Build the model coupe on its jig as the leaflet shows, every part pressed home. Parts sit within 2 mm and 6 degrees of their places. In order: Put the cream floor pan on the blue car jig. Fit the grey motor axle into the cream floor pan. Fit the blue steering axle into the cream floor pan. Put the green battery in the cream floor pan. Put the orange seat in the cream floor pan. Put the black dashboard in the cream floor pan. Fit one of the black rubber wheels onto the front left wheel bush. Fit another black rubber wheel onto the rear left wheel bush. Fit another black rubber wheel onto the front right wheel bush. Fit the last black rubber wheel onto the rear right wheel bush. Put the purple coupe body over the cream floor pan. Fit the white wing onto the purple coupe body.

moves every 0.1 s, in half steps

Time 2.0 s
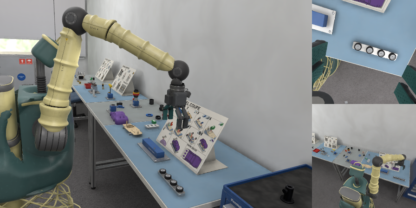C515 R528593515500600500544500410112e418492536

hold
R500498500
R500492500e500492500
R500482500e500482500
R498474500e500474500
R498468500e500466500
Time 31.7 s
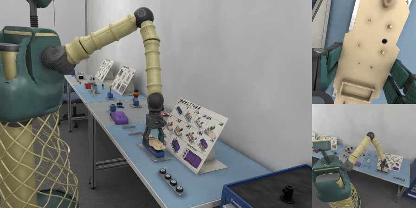C515 R507641575501600500411501455075e482479631

hold
R499502496
R498506492
hold
hold
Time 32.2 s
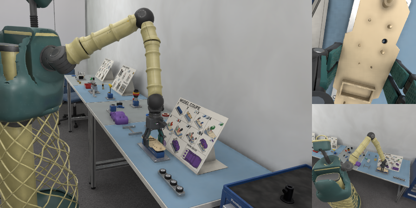C515 R507642574501600500411501455075e483480629

hold
hold
hold
R498500500
R497500503
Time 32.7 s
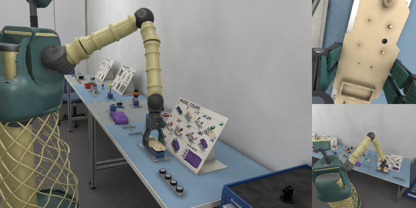C515 R507642574501600500411501455075e483480629

R497500503
hold
R498500500
R500502500
R500504500
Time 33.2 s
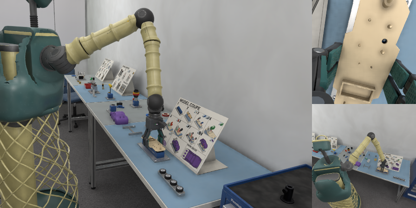C515 R506643574501600500411501455075e483480629

hold
R498502500
R498502500
R498502500
R498504500
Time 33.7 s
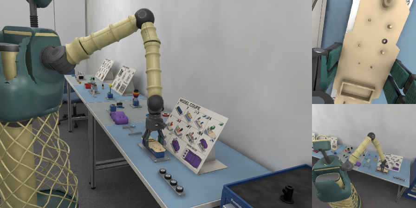C515 R507644574501600500411501455075e484481628

R498504500500500500500
R498502500
R498502500
R498502500
R498504500
hold
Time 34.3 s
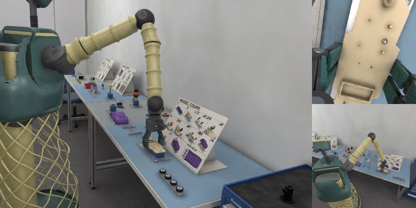C515 R507645574501600500411501455075e484482627

R498498500
hold
hold
hold
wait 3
R498504500
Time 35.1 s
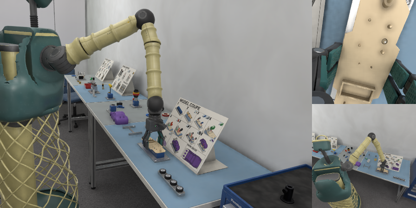C515 R507645574501600500411501455075e484481627

R498508500
R498512499
R498514500
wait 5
R498512500
hold
R498514500
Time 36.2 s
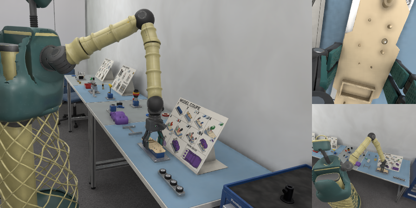C515 R507645574501600500411501455075e484482627

hold
hold
R498512500
R498510500
R498508500
R498506500
R498504500
R498502500
R498500500
R498498499
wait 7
R498498500
hold
R498496500
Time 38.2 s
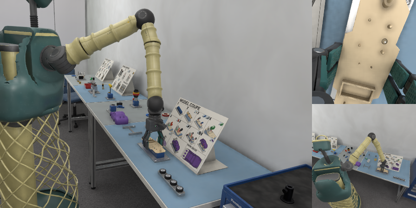C515 R507645574501600500411501455075e484481627

hold
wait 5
R498500500
R498506500
R498512500
R498516500
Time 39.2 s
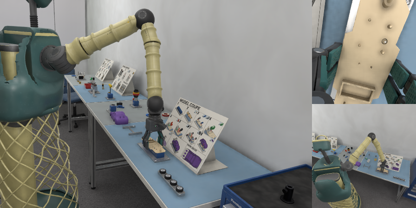C515 R507645574501600500411501455075e484482627

R498520500
R498522500
R498524500
R498526500
hold
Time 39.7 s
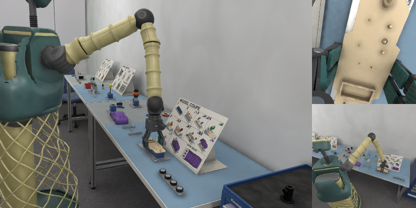C515 R507645574501600500410501455075e484482626

R498526500
R498526500
R498526500
R498526500
hold
R498526500
hold
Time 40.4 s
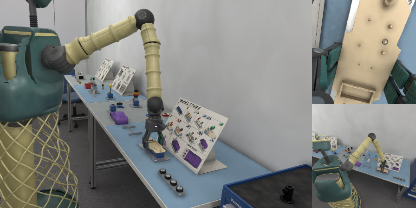C515 R507646574501600500410501456075e484482626

R498526500
R498528500
hold
hold
hold
R498526500
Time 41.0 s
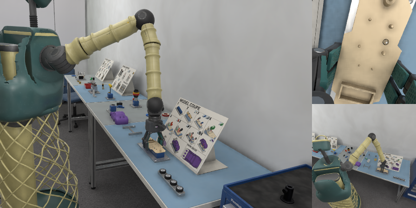C515 R507647574501600500410501455075e485482625

hold
R500526500
R498526500
R500526500
R500528498
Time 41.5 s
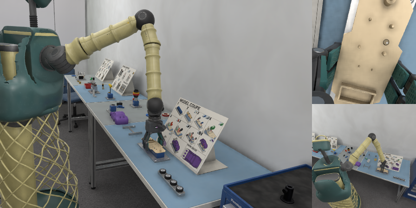C515 R507647574501600500410501455075e485483625

hold
hold
hold
R498518500
R498516499
R498512500
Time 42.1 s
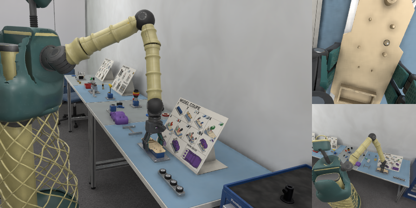C515 R507648574501600500410501455074e485483624

R498510500
R498506500
R498504500
R498500500
R498498500
R498496500
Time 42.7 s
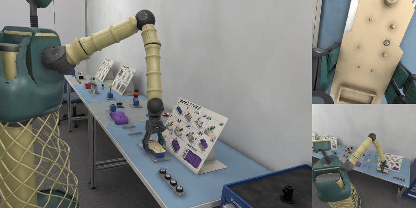C515 R507648574501600500410501455074e485483625

hold
R498496499
hold
hold
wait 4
R498502500
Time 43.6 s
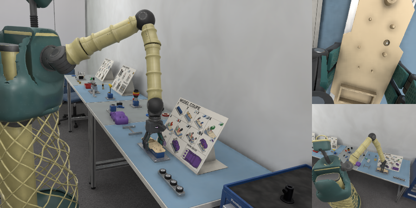C515 R507647574501600500410501455074e485482625

R498504500
R500504500
R500502500
hold
hold
hold
R500500500500500500500
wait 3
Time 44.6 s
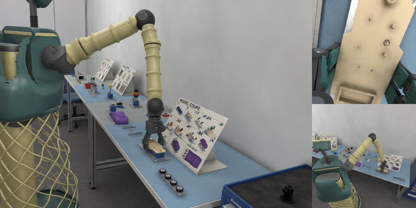C515 R507648574501600500410501455074e485483624

R500500500500500500518
hold
hold
R498498500
hold
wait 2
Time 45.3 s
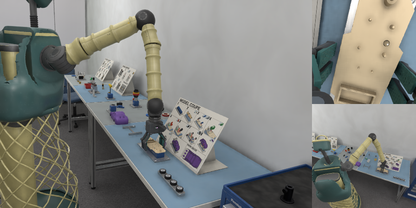C515 R507648574501600500410501455092e485483624

hold
hold
R499500502
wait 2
R498482500
R498464500
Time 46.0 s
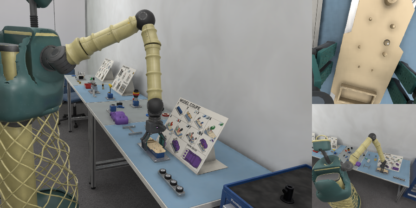C515 R507647574501600500410501455092e484482625

R497448503
R492436508
R489436521503496503500
R486444538505492505500
R483450549505492505500e475474553
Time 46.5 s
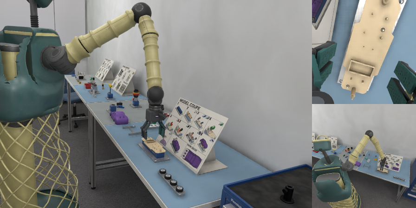C515 R505631578499600502412500453092e477471636

R482454554507490504500
R483458551508490506500
R488464544507492504500
R493474532505494505500
R493480522503496503500
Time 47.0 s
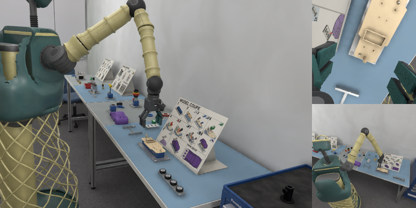C515 R501621591495600507416500446092e470464646

R495488514
R497494505
hold
hold
hold
